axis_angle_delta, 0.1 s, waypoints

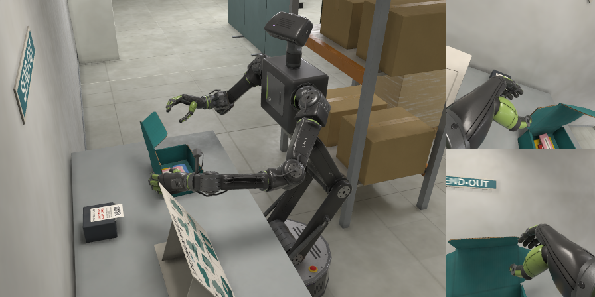R 512 -94 258, 80 38 -46, 59 -45 67, 52, tips 15 13 124, 21 81 126, 4 80 126, -13 81 122, -27 83 109. L 655 237 209, 7 -94 -33, -100 -7 0, 52, tips 15 -13 124, 21 -80 126, 4 -80 125, -12 -82 121, -27 -83 109. Base. Camera 905 1532 1119, -30 -80 -53, -94 35 -1

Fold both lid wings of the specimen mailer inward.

right position: -0.3 -4.3 -0.9; rotation: 0.84 0.51 -0.19 16.8; gripper: 5.2; thumb: 0.0 0.0 0.0; index: 0.0 0.0 -0.1; middle: 0.0 0.0 0.0; ring: 0.0 0.0 0.0; little: -0.1 -0.1 0.0
left position: 0.1 0.0 -0.1; gripper: 5.2; thumb: 0.0 0.0 0.0; index: 0.0 0.0 0.0; middle: 0.0 -0.1 0.0; ring: 0.0 -0.1 0.0; little: 0.0 0.0 0.0
base: 0.0 0.0 0.0
